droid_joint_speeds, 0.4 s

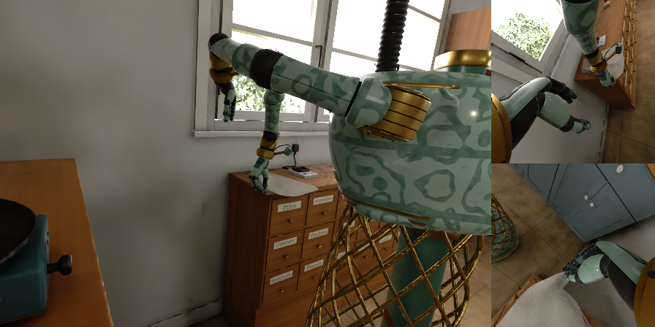R joints 112 -8 -35 111 -82 46 37, 333 -267 780, -27 -26 -93, 68 63 -37, 0, tips 11 34 105, 19 41 105, 4 43 107. L joints 106 -7 101 42 114 77 147, 432 -104 1035, 0 1 -100, -9 100 1, 46, tips 13 -9 105, 17 -69 105, 3 -69 105. Torso joints 647. Camera 217 682 1088, 19 -96 -22, -98 -21 7

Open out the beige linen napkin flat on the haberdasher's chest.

[0.00, 0.00, 0.00, 0.00, 0.00, 0.00, 0.00, 0.00, 0.000, -0.111, -0.002, 0.000, 0.109, -0.002, 0.000, 0.097, -0.003, 0.00, 0.00, 0.00, 0.00, 0.00, 0.00, 0.00, 0.43, 0.000, 0.000, 0.000, 0.000, 0.000, 0.000, 0.000, 0.000, 0.000, 0.000]
